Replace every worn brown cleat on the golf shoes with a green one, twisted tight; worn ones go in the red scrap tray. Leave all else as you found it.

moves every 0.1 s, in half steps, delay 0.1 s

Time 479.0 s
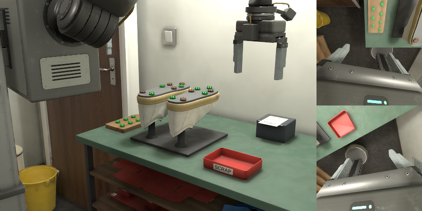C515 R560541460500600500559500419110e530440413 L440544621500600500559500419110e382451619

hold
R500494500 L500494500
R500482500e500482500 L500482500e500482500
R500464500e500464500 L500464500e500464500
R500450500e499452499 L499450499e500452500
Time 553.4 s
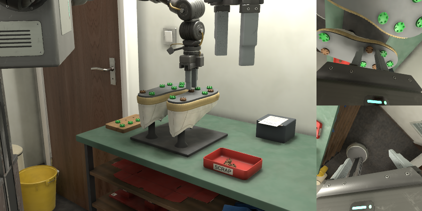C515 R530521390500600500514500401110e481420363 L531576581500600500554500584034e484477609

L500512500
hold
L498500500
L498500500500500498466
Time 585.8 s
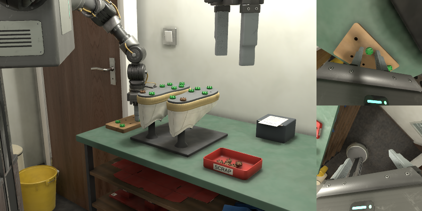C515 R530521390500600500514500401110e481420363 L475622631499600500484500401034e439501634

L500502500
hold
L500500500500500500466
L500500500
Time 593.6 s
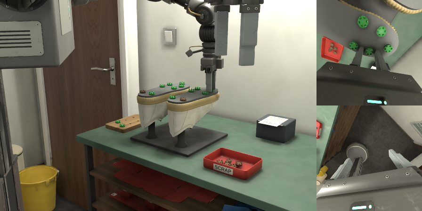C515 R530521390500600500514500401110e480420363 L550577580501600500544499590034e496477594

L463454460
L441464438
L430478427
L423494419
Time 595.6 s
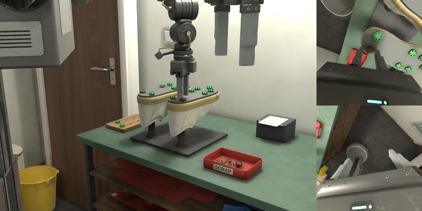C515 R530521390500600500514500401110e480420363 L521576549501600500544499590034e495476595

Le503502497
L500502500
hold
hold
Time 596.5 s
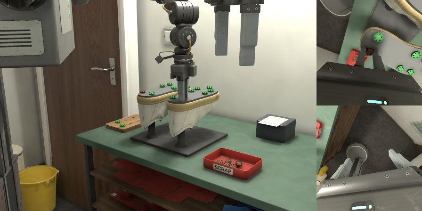C515 R530521390500600500514500401110e481420363 L521578549501600500544500590021e496477594

L500500500500470500500
L500500500500442500500
L500500500500412500500
L500500500500392500500e499510506
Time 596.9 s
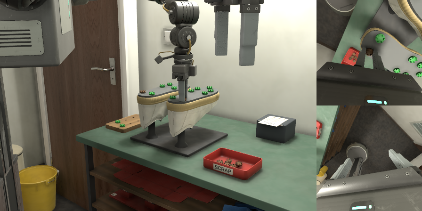C515 R530521390500600500514500401110e481419363 L521578549501600500527499596021e496478595

Re500500500 L500500500500380500500
L500500500500380500500
L500500500500380500500
L500500500500380500500e497516505
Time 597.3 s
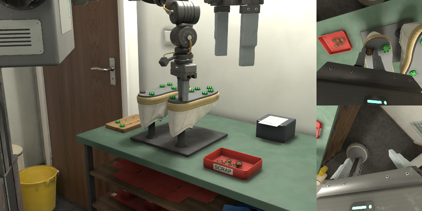C515 R530521390500600500514500401110e481420362 L521578548500600501451499587021e495481596

L500500500500380500500
L500502500500380500500e499512504
L500502500500380500500e500496500
L500502500500380500500e502494500
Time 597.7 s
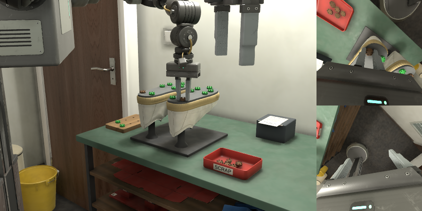C515 R530521390500600500514500401110e481420363 L521578548500600500403499523021e495484596

L498502500500380500500
L498502500500380500500e499508504
L498502500500380500500e502492500
L498502500500386500500
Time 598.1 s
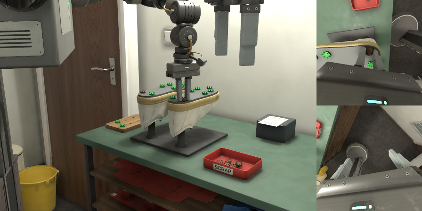C515 R530521390500600500514500401110e481420363 L521578548500600500417500444021e494484597

L498500500500410500500
L498496500500440500500
L500480500499466498500
L505462495499482496500e497474503
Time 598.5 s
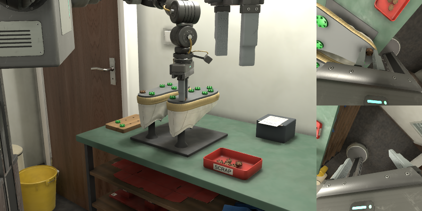C515 R530521390500600500514500401110e481420363 L521577548500600500467500406021e494484597

L523452481498488493500e504466491
Re502498500 L541460467498492493500e517472471
L564490452498492491500
L574526444498492491500
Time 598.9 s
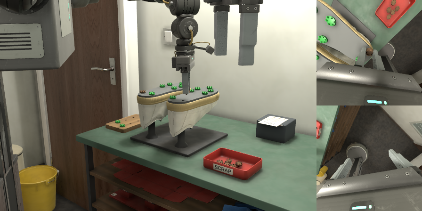C515 R529520390500600500514500401110e480420363 L525570545504600499477500403021e495479595

L574562444498490491500
L568576451498490491500
L556590456498490491500
L549594463498492491500
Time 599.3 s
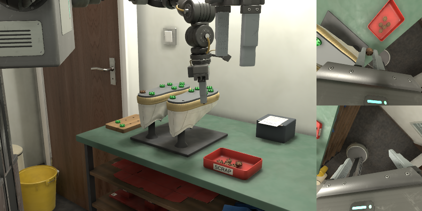C515 R530521390500600500514500401110e481420363 L539579535509600498484499401021e502486583

L544598466496492491500
L543600469496492491500
L538598472496490491500
L533588477498492491500
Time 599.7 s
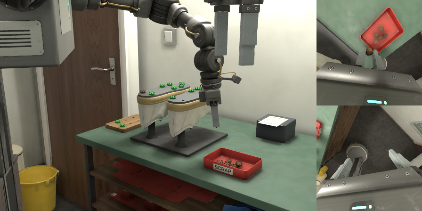C515 R530520390500600500514500401110e481420363 L548597527514599497490498401021e505501572

L523566483498494491500
L513544491500496494500
L505522497
hold
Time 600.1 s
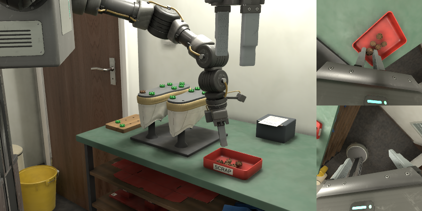C515 R530521390500600500514500401110e481420363 L553611524519598496494497400021e504511565

hold
hold
L498518500
L498534500
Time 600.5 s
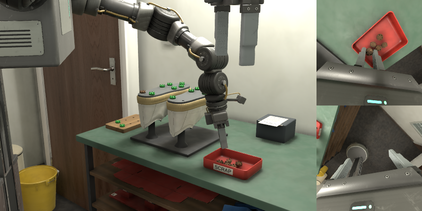C515 R530521390500600500514500401110e481420363 L554612524519598496494497400021e504512564

L498542500
L500534500498500500515
L500522500498500500509e498510493
hold
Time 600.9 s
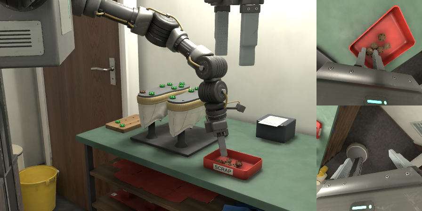C515 R530521390500600500514500401110e481420363 L554620524519598496495497400025e503517562

L500500500
L500496500500500500504
L500480500502502500500
L500456502502504500500
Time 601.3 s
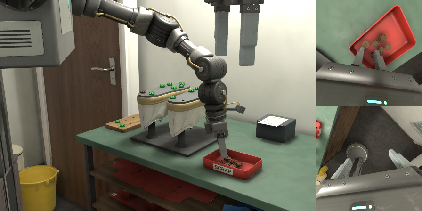C515 R530521390500600500514500401110e481420363 L554620524519598496494497400032e503517561

L494426507501506502500
L484406513501506504500e510430542
L479392519503506505500
L471390526503506505500
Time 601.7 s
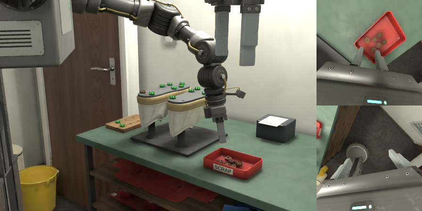C515 R530521390500600500514500401110e481420363 L552605525517598496491498400034e505508567

L465394532501506504500
L457398541501506504500
L449404549503508505500e479432567
L443412554503508505500e473432567
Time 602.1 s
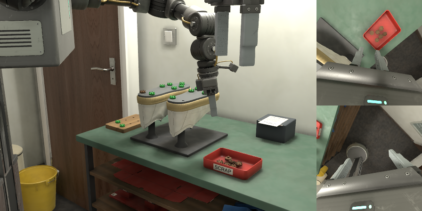C515 R530521390500600500514500401110e481420363 L545584532515599497486499401034e503494579

Re500500500 L436424558501506504500e464440571
L431432563501506504500
L423444569501506504500e448448578
L420454573503506505500e445444571
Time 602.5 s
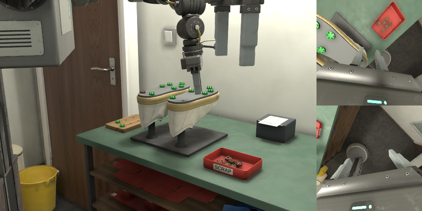C515 R530521390500600500514500401110e481420363 L532569544514599497482500402034e496482594

L417464578503506505500e436454575
L417472578500506506500e427472579
L412482579500508506500
L412492581503508505500e418486570
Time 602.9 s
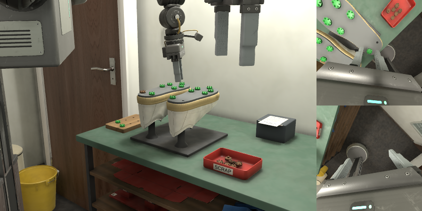C515 R530521390500600500514500401110e481420363 L516562559511599497478500403034e484473609

L412502581503506505500e416484563
L414508580501506504500e408496562
L415516578501506504500e402514562
L415524578501506504500e394526560
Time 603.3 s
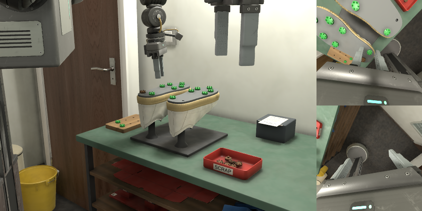C515 R530521390500600500514500401110e481420363 L501562573509600498473501404034e466471623

L417532578501506504500
L419540575501506504500
L422548571501506504500
L425556568501508504500
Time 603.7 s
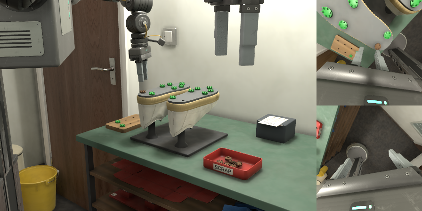C515 R530520390500600500514500401110e480420363 L482569590506600498469500405034e445477633

L430562565503508503500
L433570562503506503500
L439582555501506502500
L446590550501506502500
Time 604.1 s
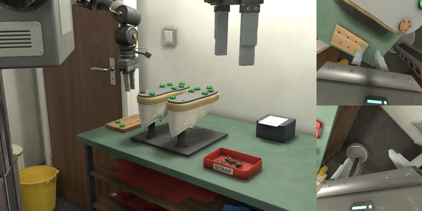C515 R530521390500600500514500401110e480420363 L468582603503600499464500407034e426485638

L456596543501506502500
L465600534501506502500
L476602523501506502500e522536495
L486594513501506502500e531544493
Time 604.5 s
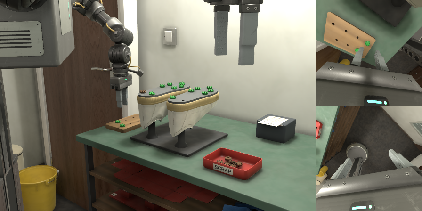C515 R530520390500600500514500401110e480420363 L460602611501600500460500408034e421490638

L493570504500504502500e531534493
L498544500500504500500e526520494
L500520498500502500500e513510497
hold
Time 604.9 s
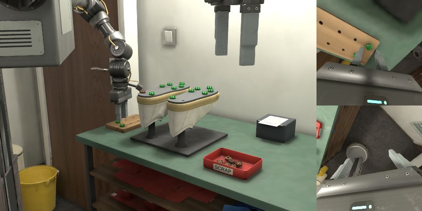C515 R530521390500600500514500401110e481420363 L458615612500600500457500410034e427497637

hold
hold
hold
L502514500
L502528500
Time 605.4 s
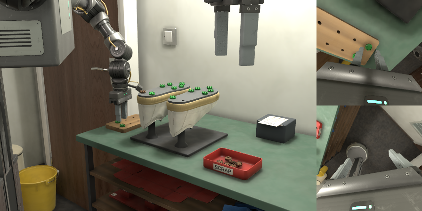C515 R530521390500600500514500401110e481420363 L458615612499600500457500410034e427498636

L502536500
L500532502
L500520502
L500510500
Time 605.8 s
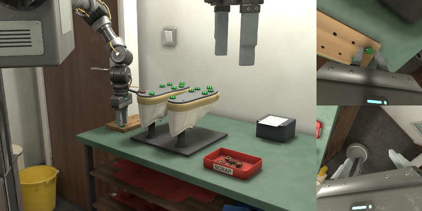C515 R530521390500600500514500401110e481420363 L459621612499600500457500410034e431501635

hold
hold
hold
L500500500500500500466
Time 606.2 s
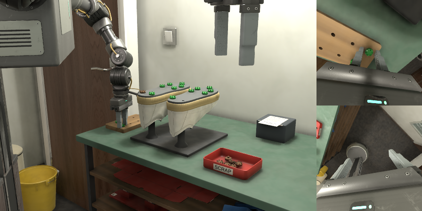C515 R530521390500600500514500401110e481420363 L459623612499600500457500410034e431502635

hold
hold
hold
L500490500
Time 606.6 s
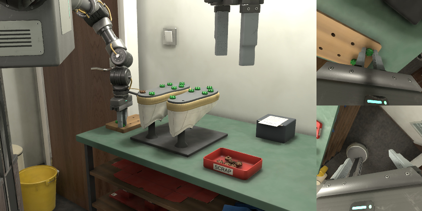C515 R530521390500600500514500401110e481420363 L459623612499600500457500410021e431502635

L500470500
L505444495500502500500
L514418487
L522400477
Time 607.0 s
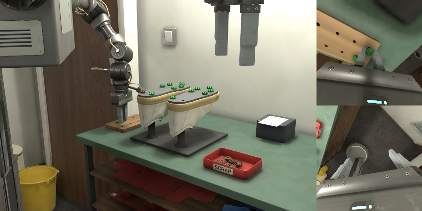C515 R530521390500600500514500401110e481420363 L459615611500600500456500410021e429499636

L528392470
L531394467
L536396464500502502500
L541398461e535468499
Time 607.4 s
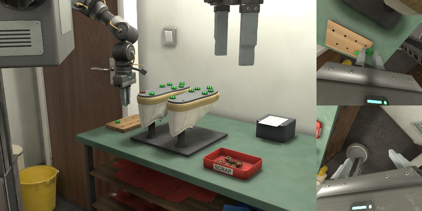C515 R530521390500600500514500401110e481419363 L464597606500600500456500410021e425492637

L544404455
L552410447502502500500
L559422438
Re500500500 L569438431e610450472
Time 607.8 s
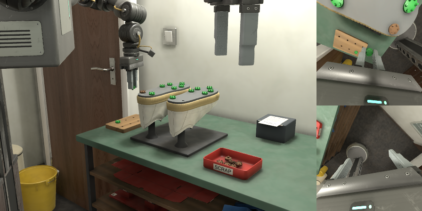C515 R530520390500600500514500401110e481420363 L474575596500600500455500411021e433486637

L575456424e624444457
L580474419500502502500e627454447
L581488415e620478439
L583498416e614488434
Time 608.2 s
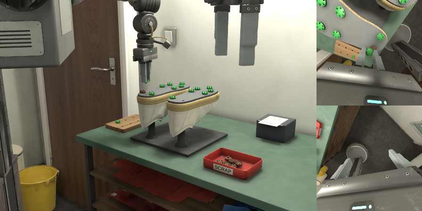C515 R530521390500600500514500401110e481420363 L489568581499600500454500411021e456477629

L581504415e604496431
L581506415e597498425
L581504415499502498500e588502421
L580502419e577498422
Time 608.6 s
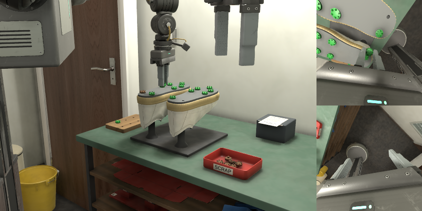C515 R530521390500600500514500401110e481420363 L506568564499600500454500411021e478475615

L572502425500502500500
L558498440
L539498460
L522498479
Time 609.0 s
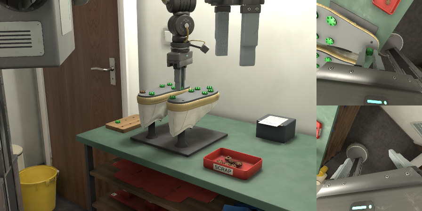C515 R530521390500600500514500401110e481420363 L519568550499600500453500412021e492475600

hold
hold
hold
hold
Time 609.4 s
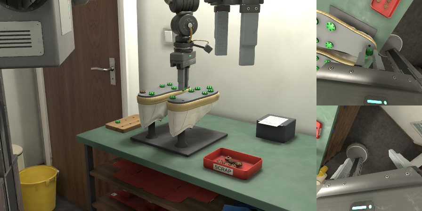C515 R530520390500600500514500401110e480420363 L521568549499600500453500412021e494475597

hold
L500516498
L498532500
L498540500
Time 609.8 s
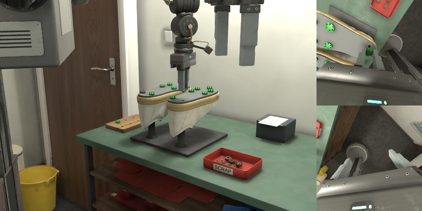C515 R530521390500600500514500401110e481420363 L521570548499600500453500412021e494476597

L500536500
L500526500
L500518500
L498510500
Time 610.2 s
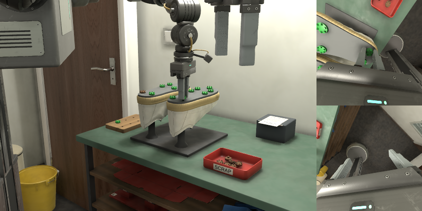C515 R530521390500600500514500401110e480420363 L521577549499600500453500412021e495481596

L500506500500504498500
L498504501500518500500
L498504501500538500500
L498504501500570500500e503486495
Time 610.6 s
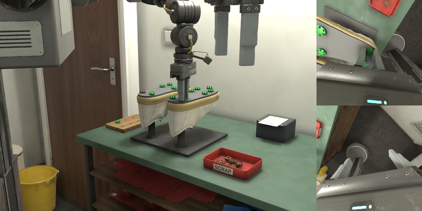C515 R530521390500600500514500401110e481420363 L521578548499600500446500416021e495482596

L498504501500600500500
L498504501500616500500
L498502501500620500500
L500502502500622500500e504480491
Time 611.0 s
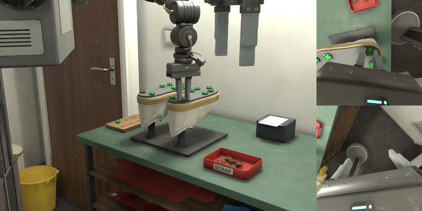C515 R530521390500600500514500401110e481419363 L521578548500600501405500468021e496479595

L500502502500622500500
L500502502500620500500
L500502502500620500500
L500502502500620500500e501482494
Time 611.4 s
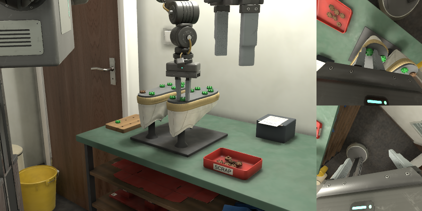C515 R530521390500600500514500401110e481419363 L521578548500600501412500548021e496476593

L500502502500620500500
L500500502500620500500e500500498
L500500502500620500500
L500500500500620500500
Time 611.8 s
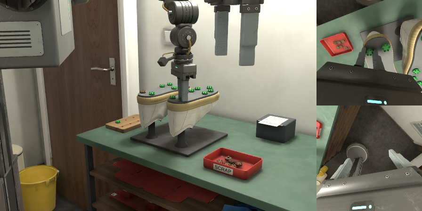C515 R530520390500600500514500401110e480420363 L521578548500600501476500597021e497474592

L500500500500616500500e500504500
L500500500500590500500
L500500500500562500500
L500500500500548500500
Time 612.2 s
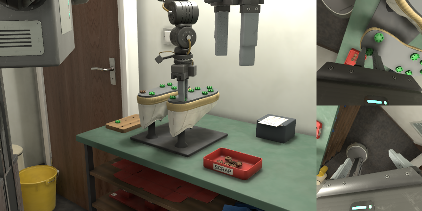C515 R530521390500600500514500401110e481420363 L521578549501600500544500590021e496474593

L500500502500544500500
L500500502500542500500
L500498500500534500500
L500496500500522500500
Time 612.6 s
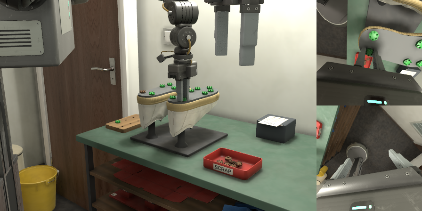C515 R530521390500600500514500401110e481419363 L521578549500600500567500574021e496473593

L500494500
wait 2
L500494500500500500514
L500494500500500500513
hold
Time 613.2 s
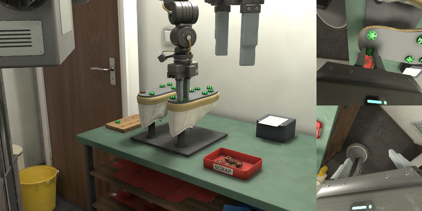C515 R530521390500600500514500401110e481419363 L521578549500600500572500570021e496473593

hold
L498496501
L495484503
L492468506
